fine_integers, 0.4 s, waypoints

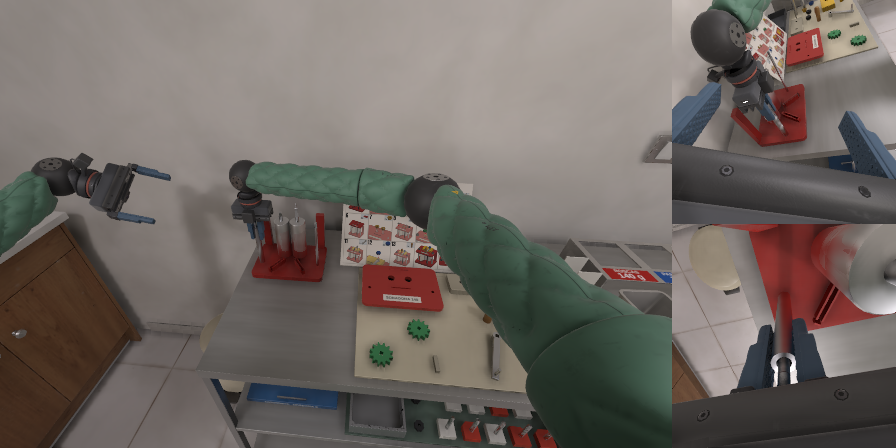R 912 86 998, 0 0 -100, -29 -96 0, 17. L 848 299 1198, -11 -94 -31, -79 28 -55, 110. Base. Camera 153 -12 1569, 79 -17 -59, -20 -98 1
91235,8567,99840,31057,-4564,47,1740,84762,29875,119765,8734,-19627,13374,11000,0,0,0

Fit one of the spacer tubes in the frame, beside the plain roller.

91318,8481,99714,31062,-4567,43,3040,84758,29894,119763,8730,-19640,13376,11000,1,0,2
